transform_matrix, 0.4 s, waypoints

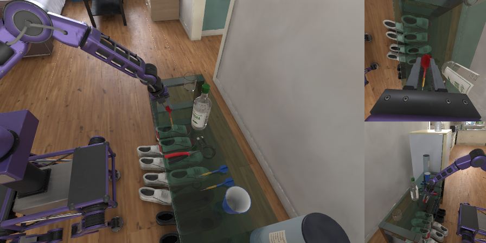R 657 149 89, 30 8 -95, 96 -4 29, 22. Camera 554 -433 753, 19 57 -80, 97 -25 4
matrix: 0.018 0.955 0.295 0.657 0.996 -0.044 0.082 0.149 0.091 0.293 -0.952 0.089; gripper: 0.022

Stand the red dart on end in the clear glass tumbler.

matrix: 0.012 0.888 0.460 0.700 0.894 -0.215 0.392 0.215 0.447 0.407 -0.797 0.174; gripper: 0.012
